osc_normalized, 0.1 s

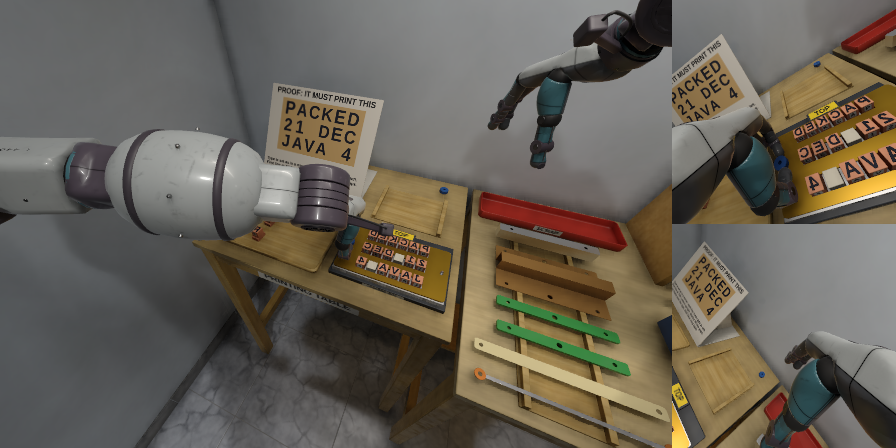R 685 -369 254, 0 0 -100, 100 0 0, 119, tips 21 -14 152, 30 130 154, 6 130 154. L 630 -52 30, 0 0 -100, -95 30 0, 11, tips 27 -35 133, 26 -78 135, 8 -55 90. Base. Head -3 46. Camera 243 -4 494, 70 -3 -72, -5 -100 0

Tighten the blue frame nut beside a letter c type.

[0.000, 0.000, 0.000, 0.000, 0.000, 0.000, -1.00, 0.000, 0.000, 0.000, 0.000, 0.000, 0.000, 0.000, 0.000, 0.000, 0.000, 0.000, 0.000, 0.000, 0.000, 0.000, 1.00, 0.000, 0.000, 0.000, 0.000, 0.000, 0.000, 0.000, 0.000, 0.000, 0.000, 0.000, 0.000, 0.000, 0.000]
